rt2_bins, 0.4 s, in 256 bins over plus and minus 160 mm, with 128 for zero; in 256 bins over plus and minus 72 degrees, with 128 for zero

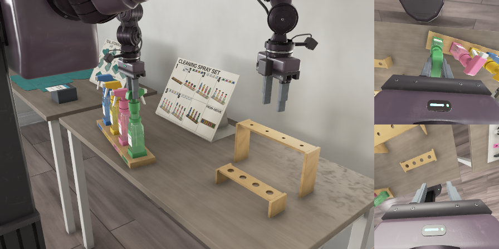R 475 -348 364, -1 0 -100, -27 -96 0, 50. L 389 195 263, 0 -1 -100, 3 100 -1, 23. Base. Camera -239 -880 679, 58 71 -40, 78 -63 0

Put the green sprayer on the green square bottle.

0 128 128 128 128 128 128 139 128 128 124 128 128 129 255 128 128 128
